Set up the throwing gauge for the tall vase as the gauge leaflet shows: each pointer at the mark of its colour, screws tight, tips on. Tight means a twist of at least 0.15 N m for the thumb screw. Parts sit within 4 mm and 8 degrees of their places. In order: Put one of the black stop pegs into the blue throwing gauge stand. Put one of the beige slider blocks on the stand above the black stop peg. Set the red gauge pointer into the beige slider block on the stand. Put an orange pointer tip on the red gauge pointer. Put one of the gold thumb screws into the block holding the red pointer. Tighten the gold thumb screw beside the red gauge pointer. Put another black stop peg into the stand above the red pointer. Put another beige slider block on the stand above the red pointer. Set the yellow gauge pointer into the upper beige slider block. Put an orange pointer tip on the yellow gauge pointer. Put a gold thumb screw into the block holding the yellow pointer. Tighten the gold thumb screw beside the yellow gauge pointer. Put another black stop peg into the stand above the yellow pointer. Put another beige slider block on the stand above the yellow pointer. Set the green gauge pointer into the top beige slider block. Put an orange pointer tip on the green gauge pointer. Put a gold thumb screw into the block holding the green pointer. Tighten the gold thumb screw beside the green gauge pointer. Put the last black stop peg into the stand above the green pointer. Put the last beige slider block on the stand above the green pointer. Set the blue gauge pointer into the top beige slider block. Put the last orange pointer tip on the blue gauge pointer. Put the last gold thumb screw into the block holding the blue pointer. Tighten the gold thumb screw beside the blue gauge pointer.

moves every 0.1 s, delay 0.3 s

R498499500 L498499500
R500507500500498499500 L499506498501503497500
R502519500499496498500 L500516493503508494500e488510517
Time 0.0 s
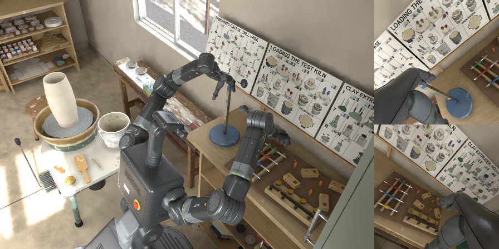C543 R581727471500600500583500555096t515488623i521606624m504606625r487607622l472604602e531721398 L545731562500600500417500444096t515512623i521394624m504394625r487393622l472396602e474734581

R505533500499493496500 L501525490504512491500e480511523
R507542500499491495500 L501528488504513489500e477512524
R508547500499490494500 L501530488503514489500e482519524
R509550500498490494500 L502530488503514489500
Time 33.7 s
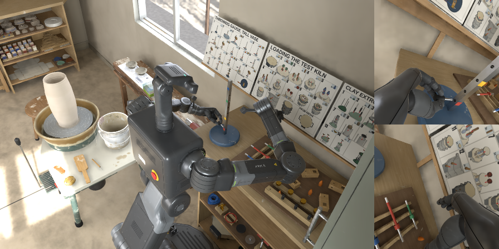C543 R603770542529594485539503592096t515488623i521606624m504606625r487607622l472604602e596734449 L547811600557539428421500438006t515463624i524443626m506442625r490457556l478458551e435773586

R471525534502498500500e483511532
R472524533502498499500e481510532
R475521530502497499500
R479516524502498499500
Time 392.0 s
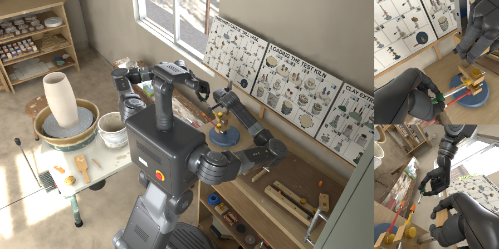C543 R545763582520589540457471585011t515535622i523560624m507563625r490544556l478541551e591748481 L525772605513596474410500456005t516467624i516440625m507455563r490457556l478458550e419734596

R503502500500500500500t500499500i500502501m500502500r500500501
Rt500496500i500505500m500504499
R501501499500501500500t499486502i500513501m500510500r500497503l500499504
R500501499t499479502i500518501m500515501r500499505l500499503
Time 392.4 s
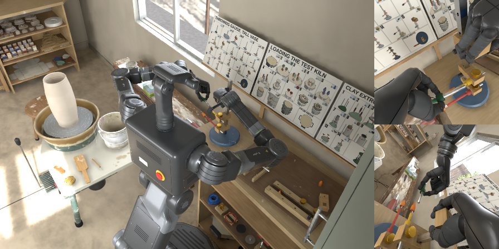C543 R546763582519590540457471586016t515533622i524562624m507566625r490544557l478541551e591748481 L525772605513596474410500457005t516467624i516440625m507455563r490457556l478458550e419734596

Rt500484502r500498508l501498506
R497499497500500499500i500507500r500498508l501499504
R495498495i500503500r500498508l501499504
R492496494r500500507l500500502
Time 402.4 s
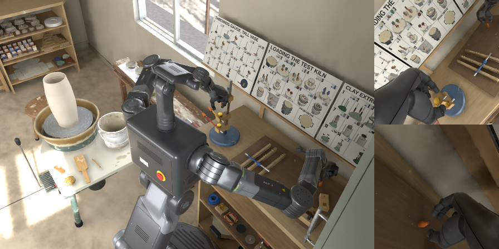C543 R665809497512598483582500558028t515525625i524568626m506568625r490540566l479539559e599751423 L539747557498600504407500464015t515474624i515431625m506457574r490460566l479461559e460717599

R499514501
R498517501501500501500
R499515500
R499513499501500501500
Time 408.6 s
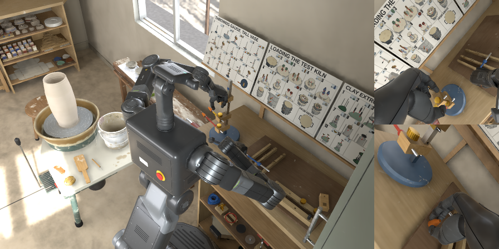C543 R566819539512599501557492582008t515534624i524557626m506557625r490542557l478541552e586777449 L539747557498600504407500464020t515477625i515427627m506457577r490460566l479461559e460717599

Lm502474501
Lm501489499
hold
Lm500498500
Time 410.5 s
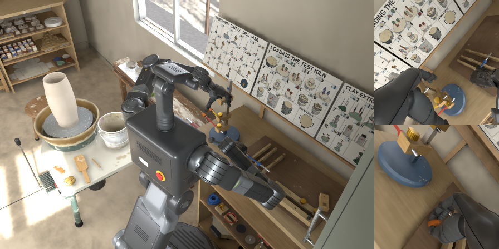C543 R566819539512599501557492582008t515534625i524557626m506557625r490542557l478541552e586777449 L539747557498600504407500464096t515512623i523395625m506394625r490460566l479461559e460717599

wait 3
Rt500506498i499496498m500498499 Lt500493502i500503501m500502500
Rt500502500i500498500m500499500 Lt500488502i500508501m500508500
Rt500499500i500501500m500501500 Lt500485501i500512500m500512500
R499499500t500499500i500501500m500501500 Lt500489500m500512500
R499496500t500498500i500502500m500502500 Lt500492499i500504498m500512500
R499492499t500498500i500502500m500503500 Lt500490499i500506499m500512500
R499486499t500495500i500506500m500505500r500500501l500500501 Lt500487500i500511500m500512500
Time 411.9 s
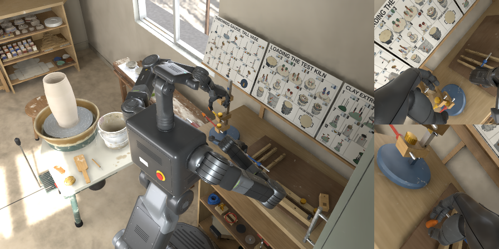C543 R566816539512599501557492582016t514530625i524561626m506562625r490542558l478541552e586776450 L539747557498600504407500464056t515487624i523415625m506417625r490460566l479461559e460717599

R525482474497509498500r500500502l500500502 L511524490504501502500t500498500i500505500m500503500
R534490465497510498500t501500500r500500502l500500502 L517536486506502502500t501500500i500501500e528510493
R538494461496510498500 L521543483508502502500t501495499i500503499m500503499r500500499l500500499
R540497460496510498500l500500502 L522547482509502503500t500501500i501500500m501500500r500500501l501500500
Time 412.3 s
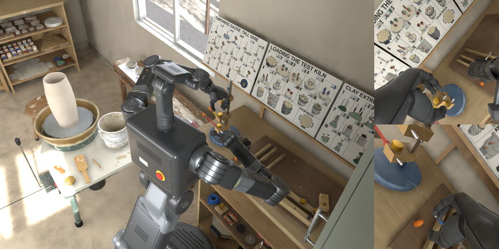C543 R570806535514599499561493579029t514525625i523569626m506568626r490542563l479538557e589772451 L540750556497600506407499464033t515477624i523429625m506430625r490460566l479461559e461718598

R540498461496510498500m501500500r500499501e509482463 L521549482509502503500t500496499i500502500m500502499r500500499
R540498463496511498500e508480465 L521549483509503503500t499500500i500500501m500499500r500500501l500500501
R541497464495511498500r500499501e506480468 L521548483509502502500t500497500i500501500m500501500r499500500
R542498464495512498500e504481470 L522548483508502502500t500493499i500503499m500503499r500500498l500499498
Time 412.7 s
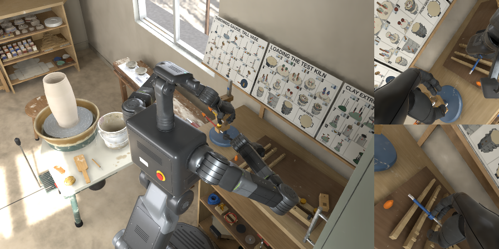C543 R586804519515598491572495569029t515525625i523569626m506568626r490541565l478539559e593767437 L549769550493598517406499467029t515475624i524431625m506432625r490460566l479461559e474723595

R541498464495512498500 L523548482508502502500t500501501i500501500m500499501r500500501l501500500
R541498465495512498500 L522546483508502502500m500498501r500500501
R542500465494512498500 L519545485508502502500i500498501r500500501l500500501e527522473
R540502466495512498500 L513539489507502501500i500499500e520518477
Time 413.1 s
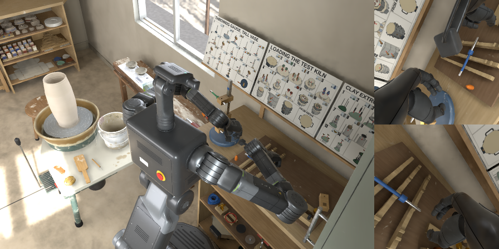C543 R603803504516597483582497557029t515525625i523569626m507568626r490540566l478539560e596759423 L558789543490595529405499470022t515470623i524433625m506434624r490460565l479461559e489733586

R537503467495510498500 L507531494505502500500e513514483
R530503472496508499500 L502517498503501500500
R523503479497506499500
R512501489 L499499500
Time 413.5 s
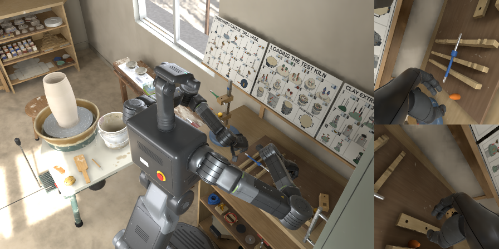C543 R620804489514595473591499542029t515525625i523569626m507568626r490540566l478539560e596752413 L566806538488591539404500472028t515475625i524432626m506432625r490460566l479461560e500742575

R503500496
hold
R499499500500501500500
hold
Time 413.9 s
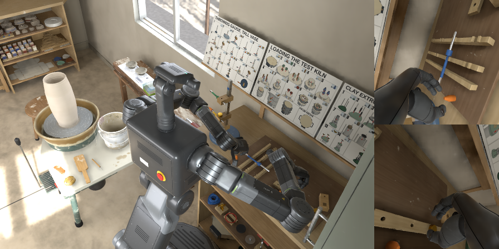C543 R628806481512594469593500536029t515525625i523569626m507568626r490540566l478539560e595749409 L566809538488590541404500473028t515475625i524432625m506432625r490460566l479461560e502744573

hold
R498498500 L499507501
L499514502
L499517502501500500500
L499514501
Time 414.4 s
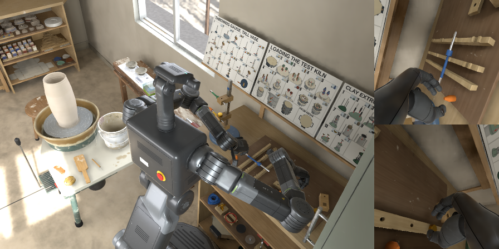C543 R628806481512594469594500535029t515525625i523569626m507568626r490540566l478539560e595749409 L566809538488591541404500473028t515475625i524432625m506432625r490460566l479461560e502744573

L499513500502500500500
L499512500t500496500i500503500m500503500
L499507500t500493500i500505500m500505500
Li500505500m500505500
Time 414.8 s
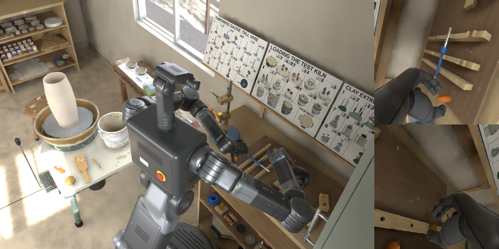C543 R628806481512594469594500535029t515525625i523569626m507568626r490540566l478539560e595749409 L566816539488590542404500473028t515475625i524432625m506432625r490460566l479461560e502747572

Lt500494500i500505500m500506500
L498499500499500500500t500494500i500505500m500506500
Lt500495500i500505500m500506500
Lt500499500i500505500m500501500
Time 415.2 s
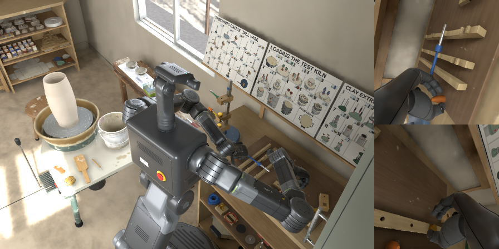C543 R628806481512594469594500535029t515525625i523569626m507568626r490540566l478539560e595749409 L567819539488590543404500473018t515469625i524436625m506436626r490460566l479461560e502749571

Lt500496499i500501500m500502499
L498500500499500500500t501491497i499502499m500504498r500500498l500500499
Lt501489497i499503499m500505498r500500497l501500497
L499499500499500499500i499504499m500506498r500500497
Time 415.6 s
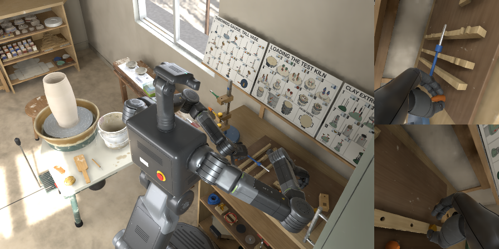C543 R628806481512594469594500535029t515525625i523569626m507568626r490540566l478539560e595749409 L567819539488590542404500473011t515466625i524441626m506440626r490460566l479461560e501749571

L499496500r500500497l501500497
L499492500r500500497
L499487501r500500497l500500498
L499484501e502489503
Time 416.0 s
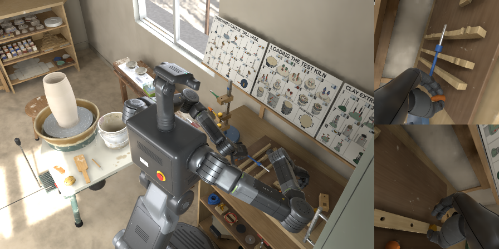C543 R628806481512594469594500535029t515525625i523569626m507568626r490540566l478539560e595749409 L566819539488590541404500473009t515465625i524441626m506440626r490460564l479461558e501749571

L499480500r500499498l500499498
L499478499
L499484500
Lr500499499l500499499
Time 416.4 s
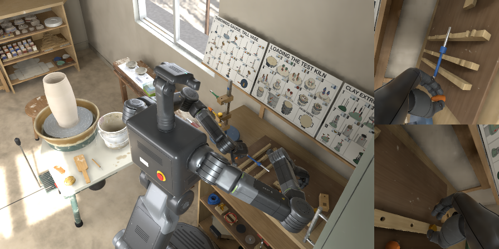C543 R628806481512594469594500535029t515525625i523569626m507568626r490540566l478539560e595749409 L566815539489591541404500473009t515465625i523441626m507441626r490460560l479461555e501747573

hold
hold
R508501489499502500500t500497500i500504500m500504500 L489498505494499496500t500491497i500504498r499499499
R516504477499505499500 L479497510489497491500
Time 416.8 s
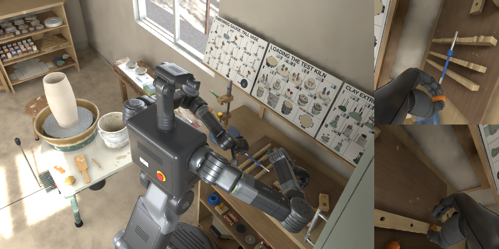C543 R628806481512594469594500535029t515525625i523569626m507568626r490540566l478539560e595749409 L567809539489591541404500473009t515465625i524441626m507441626r490459558l479459553e501744574

R518507473498507499500t500497499i500503499 L473497515486496489500
R513509478498506499500 L472497514485497488500e455505529
R507506487499503500500 L473497514486497488500e452504527
L473498515486498488500e448506523
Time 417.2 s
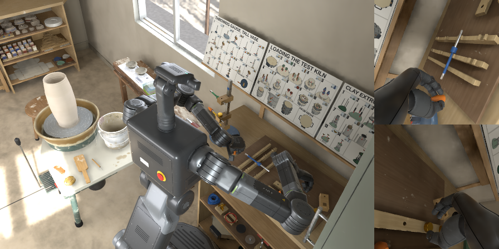C543 R633807475511594467595500531035t515522625i523572626m507571626r490540566l478539560e595748406 L562809541495595531405505470009t515465625i524441625m507441626r490458558l478459552e495745579

R500499499 L473499515486498487500e443507520
L472498516487498487500e441506516
L472497517487498486500e438504512
L473496518487499486500
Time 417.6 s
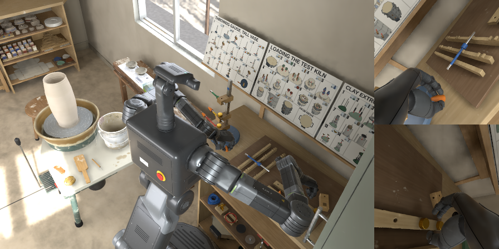C543 R636809470510593465596500527036t515521624i523572625m507572626r490540566l478539560e594747404 L552808546510599511407514465009t515465625i524441625m507441626r490458558l478459552e475747590

L474495519488500486500
L474494520488500486500
L476492521488500485500
L477490522488500485500
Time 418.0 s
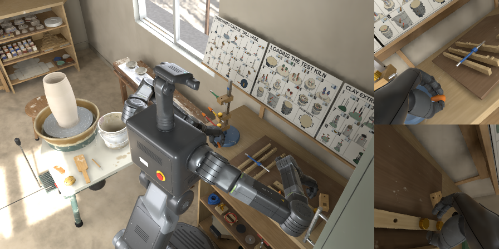C543 R636809470510593466596500527036t515521624i523572625m507572626r490540566l478539560e594747404 L542807553529595494412524459009t515465625i524441625m507441626r490458558l478459552e450749596

L478489523489501485500
L479487524490501484500
L483488522491502486500
L487488518492502488500e471503485
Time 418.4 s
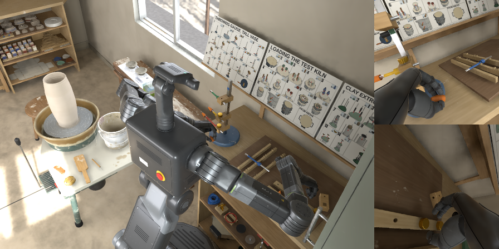C543 R635809470510593466596500527036t515521624i523572625m507572626r490540566l478539560e594747404 L533803561548585478418535454009t515465625i524441625m507441626r490458558l478459552e425748594

L489488516493502490500
L492489514495502491500
L494491512496501493500
L495491511496501494500
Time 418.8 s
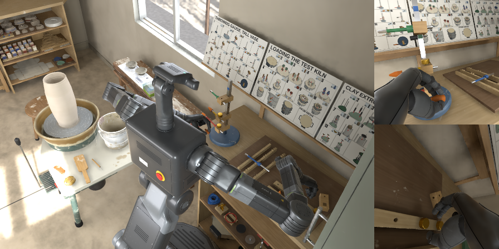C543 R635809470510593465596500527036t515521624i523572625m507572626r490540566l478539560e594747404 L527798569562571467424544452009t515465625i524441625m507441626r490458558l478459552e408749587

L495491512496501494500
L493492513496501493500
L492489516496501492500
L492485519495502490500
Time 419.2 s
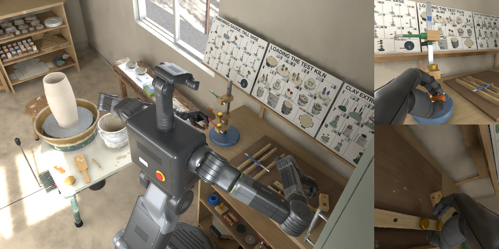C543 R635809470510593466596500527036t515521624i523572625m507572626r490540566l478539560e594747404 L525794574567563461427547451009t515465625i524441625m507441626r490458558l478459552e400757579

L494487515496501492500
hold
hold
hold
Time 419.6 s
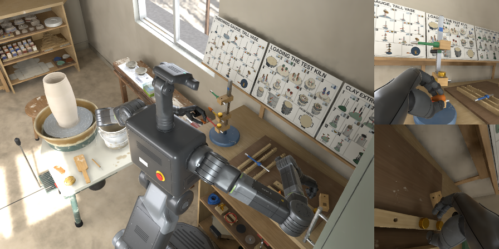C543 R635809470510593466596500527036t515521624i523572625m507572626r490540566l478539560e594747404 L522789580573553456432552449009t515465625i524441625m507441626r490458558l478459552e398771566

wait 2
R500500500 L501499500
R501500500
hold
L500500501
hold
